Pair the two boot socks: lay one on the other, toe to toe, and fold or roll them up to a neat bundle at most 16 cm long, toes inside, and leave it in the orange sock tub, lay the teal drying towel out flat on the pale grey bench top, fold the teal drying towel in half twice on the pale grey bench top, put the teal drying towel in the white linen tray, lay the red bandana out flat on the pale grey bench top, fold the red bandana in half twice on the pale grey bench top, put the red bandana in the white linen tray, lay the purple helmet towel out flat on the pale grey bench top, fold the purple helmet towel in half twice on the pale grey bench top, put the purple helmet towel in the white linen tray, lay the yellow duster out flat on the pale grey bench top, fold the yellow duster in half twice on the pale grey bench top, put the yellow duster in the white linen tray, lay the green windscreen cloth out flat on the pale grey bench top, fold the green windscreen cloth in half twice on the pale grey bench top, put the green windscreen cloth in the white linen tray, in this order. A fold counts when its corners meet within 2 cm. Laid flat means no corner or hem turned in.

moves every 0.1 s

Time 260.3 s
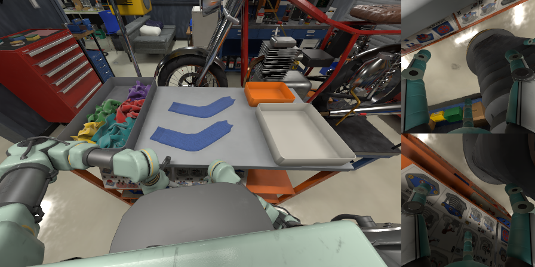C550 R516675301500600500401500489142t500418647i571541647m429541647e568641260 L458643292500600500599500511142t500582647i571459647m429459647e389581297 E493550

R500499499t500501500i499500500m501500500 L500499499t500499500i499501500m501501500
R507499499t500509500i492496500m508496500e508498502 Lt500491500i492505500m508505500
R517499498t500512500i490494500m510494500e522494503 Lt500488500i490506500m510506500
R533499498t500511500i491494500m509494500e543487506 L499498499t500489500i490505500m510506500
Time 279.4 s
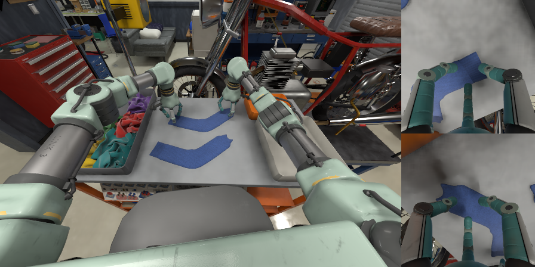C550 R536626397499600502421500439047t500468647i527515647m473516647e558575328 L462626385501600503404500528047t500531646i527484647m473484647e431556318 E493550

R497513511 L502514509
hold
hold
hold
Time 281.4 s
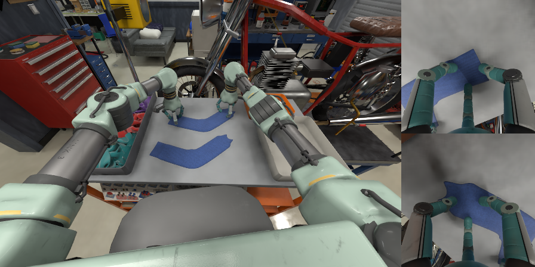C550 R536631401499600503421502439047t500468647i527516647m473516647e551572329 L463632387501600503404500528047t500531647i527484647m473484647e438561319 E493550

hold
L499498496
hold
hold
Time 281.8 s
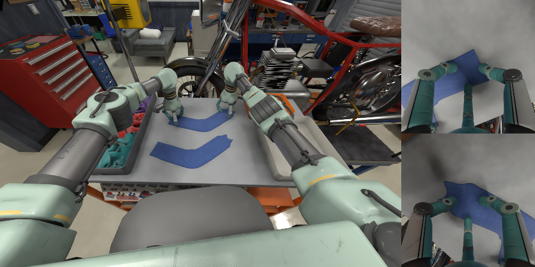C550 R536631401499600504421502439047t500468647i527516647m473516647e551572329 L463632387501600504404500528047t500531647i527484647m473484647e437561319 E493550

hold
hold
R500500495 L499500497
R500502495 L499502497
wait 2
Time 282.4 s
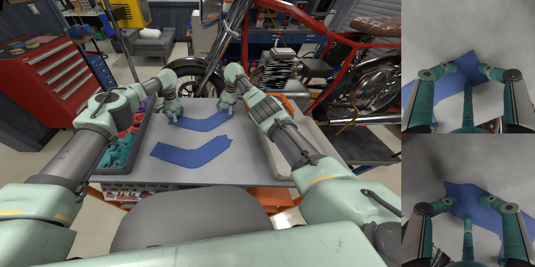C550 R536632401499600504421502439047t500468647i527515646m473516647e551572329 L463632387501600504404500528047t500531647i527484647m473484647e438562319 E493550

hold
Li501500500
hold
hold
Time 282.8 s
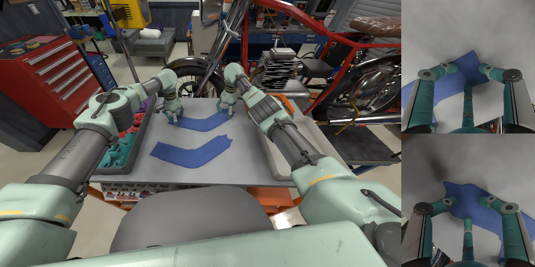C550 R536632401499600503421502439047t500468647i527515646m473516647e551572329 L463632387501600503404500528046t500531647i526485646m473484647e438562319 E493550

Li502499500
R500501496i501501501 L500500497
R500502496 L499502497
R500503496i502501501
L499502497i502499501
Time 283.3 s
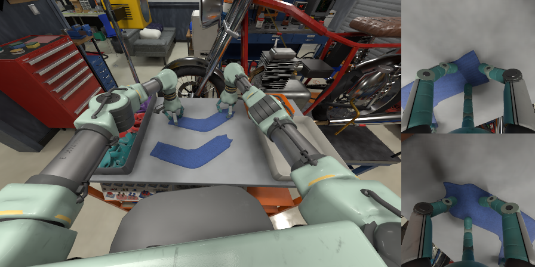C550 R536632402499600503421502439047t500468647i527516646m473516647e550572330 L463633388501600504404500528046t500531647i526484646m473484647e438562319 E493550

R499503496i502501501
Lt500501500i503499502
hold
Ri503502501 Li504499502
hold
Rt500505500i497499501m505497500 Lt500496500i498502501m505503500
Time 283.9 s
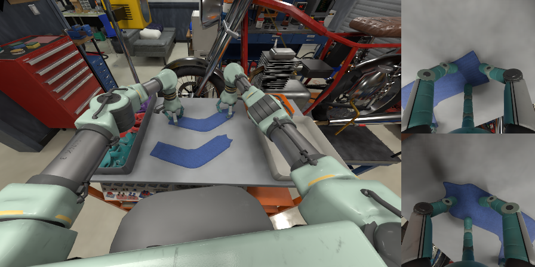C550 R536632402499600503421502439047t500468647i527515646m473516647e550572330 L463633388501600503404500528047t500532646i526485646m473484647e438562319 E493550

Li497502501
Rt500505500 Lt500495500
Rt500505500i497498501m505497500 L499502498t500495500i497502501m505503500
Rt500505500i497498501m505497500 Li497502501m505503500
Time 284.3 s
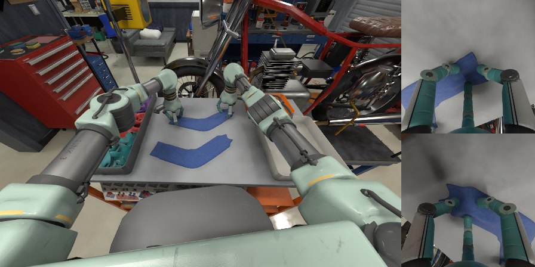C550 R536632402499600503421502439036t500474647i523513646m478513647e550572330 L463633388501600503404500528036t500526646i522487646m478487647e438562319 E493550

Rt500505500 Lt500496500i497502501
Rt500505500i497498501m505497500 Lt500496500i497502501m505503500
Rt500505500i497498501m504498500 Lt500496500i497502501m505503500
Rt500505500m504498500 Lt500496500i497502501
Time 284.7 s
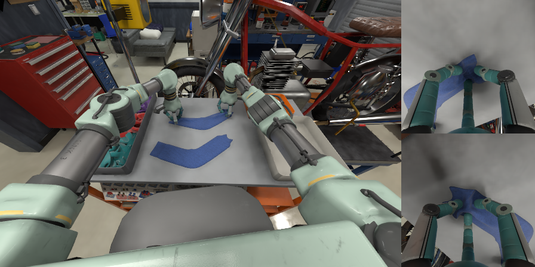C550 R536632402499600504421502439024t500480647i518510646m483510647e550572330 L463633388501600503404500528025t500521646i518490646m483490647e439562319 E493550

Rt500505500i497498501m504498500 Lt500496500i497502501m505503500
Rt500505500i497498501m504497500 Lt500496500i497502500m505503500
Rt500505500i497498501m504497500 Lt500496500i497502500
Rt500505500i497498501m504497500 Lt500496500i497502501m505503500
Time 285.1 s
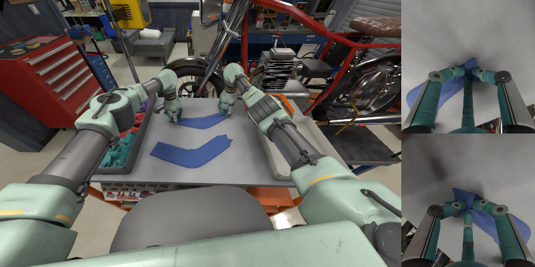C550 R536632402499600504421502439013t500486647i513508646m487507647e550572330 L463633388501600504404500528015t500517646i513493646m488493647e438562319 E493550

Rt500505500i497498501m504497500 Lt500496500i497501501m504503500
Rt500505500i497498501m505497500 Lt500496500i497501501m504503500
Rt500505500i496498501m505497500 Lt500495500i496502500m505503500
Rt500506499i496497500m506497499 Lt500495500i496502500m505503500
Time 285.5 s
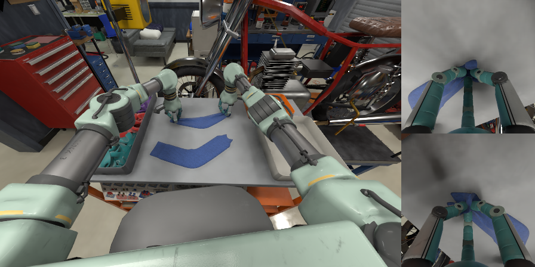C550 R535632402499600504421502439007t500490647i511507647m490506648e550572330 L463632388501600504404500528008t500513647i511494647m491495647e438562319 E493550

Rt500502499i495497500m502499499 Lt500494500i495503500m501501500
Rt500506497i495497497m507496496 Lt500493499i494503499
Rt500509496i491494495m511493494 Lt500495498i495502498m506504497
Rt500511494i489493493m514492492 Lt500492496i491505495m512507495
